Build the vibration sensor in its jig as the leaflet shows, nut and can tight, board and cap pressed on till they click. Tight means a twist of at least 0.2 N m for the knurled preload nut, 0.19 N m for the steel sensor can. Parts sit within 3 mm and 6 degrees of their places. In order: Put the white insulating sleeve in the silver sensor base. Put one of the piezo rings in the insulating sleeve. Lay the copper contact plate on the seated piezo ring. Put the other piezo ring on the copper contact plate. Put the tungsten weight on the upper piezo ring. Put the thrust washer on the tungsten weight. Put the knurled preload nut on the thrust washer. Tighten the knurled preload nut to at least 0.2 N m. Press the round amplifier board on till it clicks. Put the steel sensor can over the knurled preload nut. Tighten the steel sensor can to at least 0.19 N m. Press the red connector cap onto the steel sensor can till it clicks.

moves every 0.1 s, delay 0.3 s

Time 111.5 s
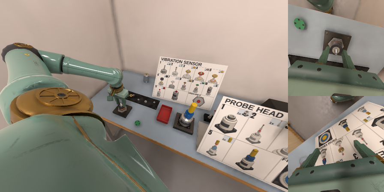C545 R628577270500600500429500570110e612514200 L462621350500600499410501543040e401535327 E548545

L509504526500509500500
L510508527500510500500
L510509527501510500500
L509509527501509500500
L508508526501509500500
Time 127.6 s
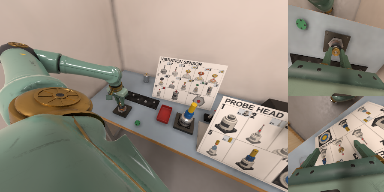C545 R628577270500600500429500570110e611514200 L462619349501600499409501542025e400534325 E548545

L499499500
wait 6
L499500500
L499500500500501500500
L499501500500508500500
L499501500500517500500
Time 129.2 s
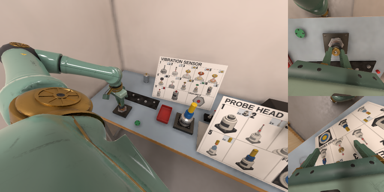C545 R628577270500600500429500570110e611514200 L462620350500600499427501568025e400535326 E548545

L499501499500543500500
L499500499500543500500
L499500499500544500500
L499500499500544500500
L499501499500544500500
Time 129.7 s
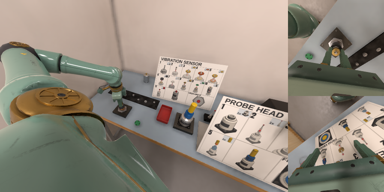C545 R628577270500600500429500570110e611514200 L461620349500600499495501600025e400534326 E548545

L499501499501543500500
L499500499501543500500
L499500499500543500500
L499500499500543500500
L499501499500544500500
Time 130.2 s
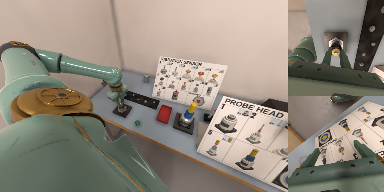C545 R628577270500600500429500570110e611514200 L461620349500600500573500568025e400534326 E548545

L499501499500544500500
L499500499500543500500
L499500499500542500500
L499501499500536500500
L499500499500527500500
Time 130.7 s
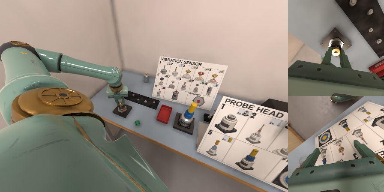C545 R628577270500600500429500570110e611514200 L461620350500600500600500505025e400534326 E548545

L499500499500515500500
L499501499500506500500
hold
hold
hold
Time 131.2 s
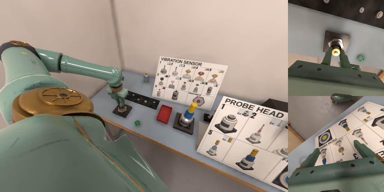C545 R628577270500600500429500570110e611514200 L461620350500600500591500458025e400534326 E548545

L499500499
L499500500
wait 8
L499500500500503500500
L499500500500509500500
L499500500500514500500
L499500500500516500500
L499500500500517500500
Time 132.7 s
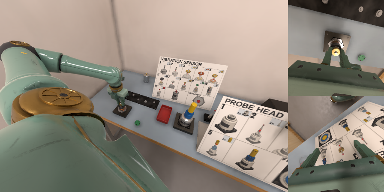C545 R628577270500600500429500570110e611514200 L461620350500600500589500454025e400534326 E548545

L499500500500517500500
L499500500500516500500
L499500500500516500500
L499500500500516500500
L499500500500516500500
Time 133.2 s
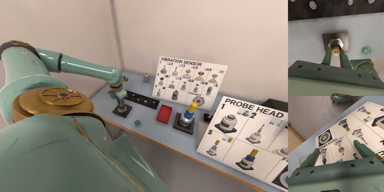C545 R628577270500600500429500570110e611514200 L461620350500600500572500431025e400533326 E548545

L499500500500516500500
L499500500501516500500
L499500500501513500500
L499500500500507500500
hold
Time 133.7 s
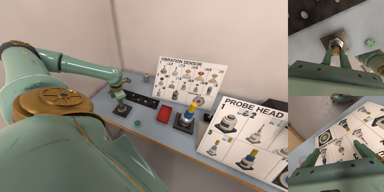C545 R628577270500600500429500570110e611514200 L461620350501600500550500413025e400533326 E548545

hold
Re497493503 L499500500500500500515
L499500500500500500514
hold
hold
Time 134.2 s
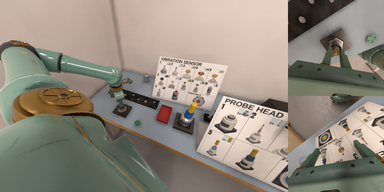C545 R628577270500600500429500570110e611514200 L461620350501600501542500409025e400533326 E548545

L501499499
hold
hold
hold
hold
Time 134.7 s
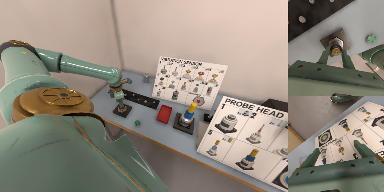C545 R628577270500600500429500570110e611512200 L461620350501600500542500409039e400533326 E548545

hold
L500500500500487500500
L500500500500463500500
L500499500500445500500
L500499499500439500500
L500499499500438500500
L499500500500438500500
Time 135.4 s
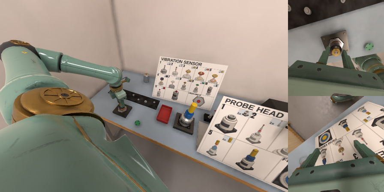C545 R628577270500600500429500570110e611512200 L461620350501600501570500429039e401533326 E548545

L499500500500439500500
L500500500500438500500
L500499499500438500500
L500500499500438500500
L500500500500438500500
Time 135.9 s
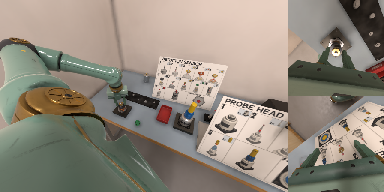C545 R628577270500600500429500570110e611512200 L461620350500600501595500532039e401532326 E548545

L500500500500438500500
L499499500500438500500
L499499500500438500500
L500500500500451500500
L500500499500476500500
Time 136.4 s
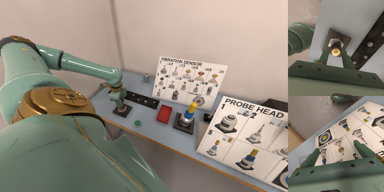C545 R628577270500600500429500570110e611512200 L461620349499600500512500599039e402531327 E548545

hold
hold
hold
hold
L500500500500500499495
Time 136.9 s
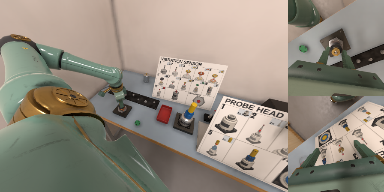C545 R628577270500600500429500570110e611512200 L462620349499600500458500591039e402530327 E548545

hold
L499499500500500500495
hold
L500500500500500500495
hold
L500500500500500500495
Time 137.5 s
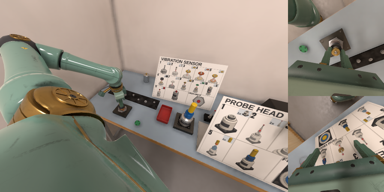C545 R628577270500600500429500570110e611512200 L462620350500600500458500591028e402530327 E548545

hold
L500500500500500500495
L500500500500500500504
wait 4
L500500500500509500500
L500500500500525500500
L500500500500537500500
L500500500500541500500
L500500499500541500500
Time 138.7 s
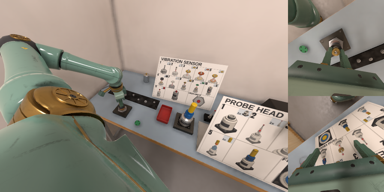C545 R628577270500600500429500570110e611512200 L462620350499600500462500592025e402530327 E548545

L500500499500541500500
L500500499500541500500
L500500499500541500500
L500499500500541500500
L500499500500541500500
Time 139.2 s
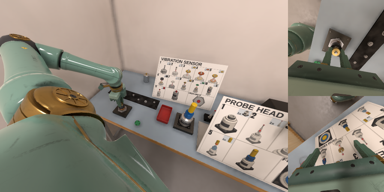C545 R628577270500600500429500570110e611512200 L461620349499600500532500595025e402529327 E548545

L500499500500541500500
L500499500500541500500
L500499500500541500500
L500499499501541500500
L500499499501541500500
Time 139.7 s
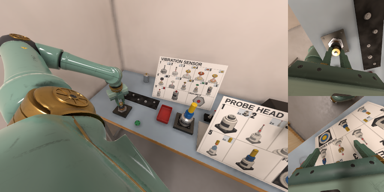C545 R628577270500600500429500570110e611512200 L461620350500600500588500548025e402529327 E548545

L500499499500541500500
L500499500500541500500
L500499500500541500500
L500499500500541500500
L500499499500541500500
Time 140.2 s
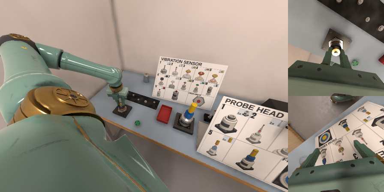C545 R628577270500600500429500570110e611512200 L461620350500600501597500476025e402529327 E548545

L500499499500541500500
L500499499500533500500
L499499500500517500500
hold
hold
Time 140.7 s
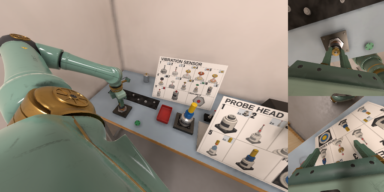C545 R628577270500600500429500570110e611512200 L461620350501600501555500417025e402529327 E548545

hold
L500500500500500500515
L500500500500500500514
hold
hold
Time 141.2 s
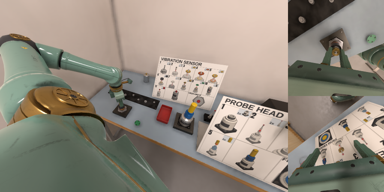C545 R628577270500600500429500570110e611512200 L461620350501600500542500409025e402529327 E548545

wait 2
L500499499500487500500
L499499499500463500500
L499500499500445500500
L500500500500438500500
L500499500500438500500
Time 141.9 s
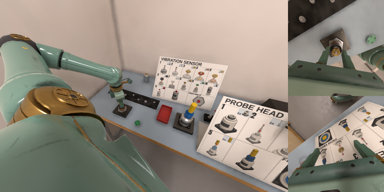C545 R628577270500600500429500570110e611512200 L461620350501600500548500412039e402529327 E548545

L500499500500438500500
L500500499500438500500
L500500500500438500500
L500500500500438500500
L500499500500437500500
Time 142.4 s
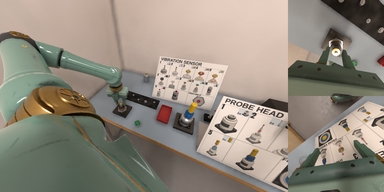C545 R628577270500600500429500570110e611512200 L461620350500600501600500499039e403528327 E548545

L499500499500439500500
L499499500500439500500
L500500500500438500500
L500499500500437500500
L500500499500451500500
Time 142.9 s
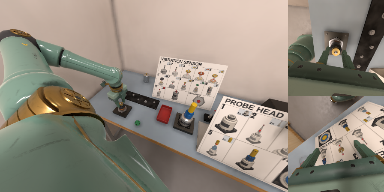C545 R628577270500600500429500570110e611512200 L461620349499600501544500590039e404526328 E548545

L500499499500475500500
hold
L499500500
hold
hold
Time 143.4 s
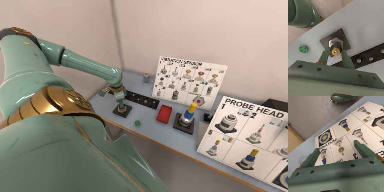C545 R628577270500600500429500570110e611512200 L462620349499600500458500591039e405526329 E548545

hold
L500499500500500499495
hold
L500500500500500500500
L500500499500500500495
hold
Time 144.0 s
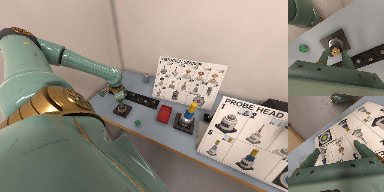C545 R628577270500600500429500570110e611512200 L462620350499600500458500591037e405525329 E548545

L499499500500500500495
hold
L500499500500500500495
hold
L500499500500500500495
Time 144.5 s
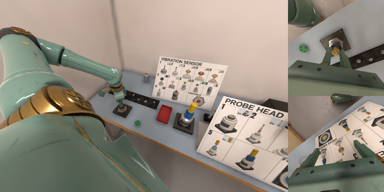C545 R628577270500600500429500570110e611512200 L462620349500600500458500591025e405525329 E548545

L500499500500500500504
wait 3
L499499500500509500500
L499499500500525500500
L500499500500537500500
L500499500500541500500
L500499500501541500500
L500499500501541500500
